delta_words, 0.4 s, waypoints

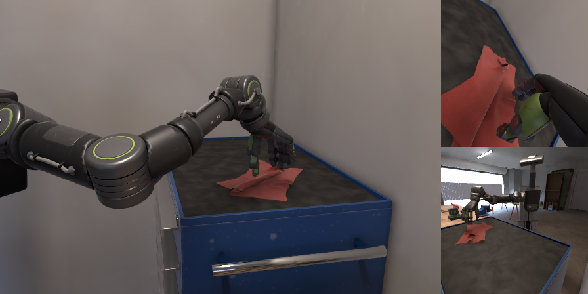R 111 260 849, 2 100 1, 72 -2 69, 61, tips 16 10 113, 25 86 113, 6 89 114, -11 87 112, -29 90 95. Camera 428, 0 25 97, 100 0 0

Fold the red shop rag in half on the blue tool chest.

R right 14 up 16 away 67 tipaway 5 cw 17 tipright 11 close 28t500515500i500488501m500486500r500488499l500487504
